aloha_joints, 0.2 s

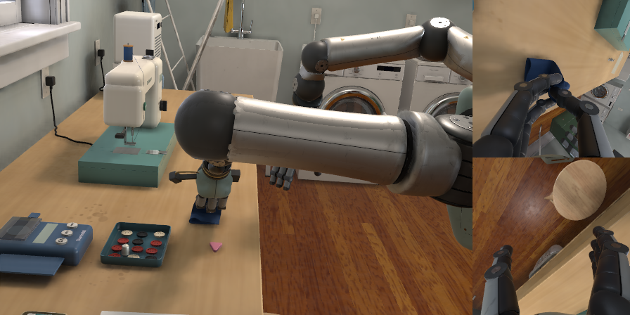R joints 111 13 -117 76 -74 25 61, 613 -96 75, 0 0 -100, 0 100 0, 126, tips 0 -75 145, 23 74 147, 0 74 147, -23 74 147. L joints 100 52 -111 105 -36 -9 -77, 660 167 55, 53 -39 -75, 60 -45 66, 0, tips 0 6 142, 23 7 143, 0 -11 148, -23 3 143. Torso joints 572. Camera -251 1005 556, 67 -68 -30, -69 -72 7
[1.744, 0.906, -1.932, 1.835, -0.625, -0.151, -1.338, 0.00, 0.000, 0.006, 0.142, 0.023, 0.007, 0.143, 0.000, -0.011, 0.148, -0.023, 0.003, 0.143, 1.937, 0.228, -2.038, 1.318, -1.292, 0.437, 1.069, 1.00, 0.000, -0.075, 0.145, 0.023, 0.074, 0.147, 0.000, 0.074, 0.147, -0.023, 0.074, 0.147, 0.572]

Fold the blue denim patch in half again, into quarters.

[1.754, 0.834, -1.949, 1.700, -0.657, 0.006, -1.440, 0.00, 0.000, -0.002, 0.138, 0.023, 0.008, 0.142, 0.000, 0.003, 0.143, -0.023, 0.004, 0.143, 1.937, 0.228, -2.038, 1.319, -1.291, 0.436, 1.070, 1.00, 0.000, -0.075, 0.145, 0.023, 0.074, 0.147, 0.000, 0.074, 0.147, -0.023, 0.074, 0.147, 0.572]
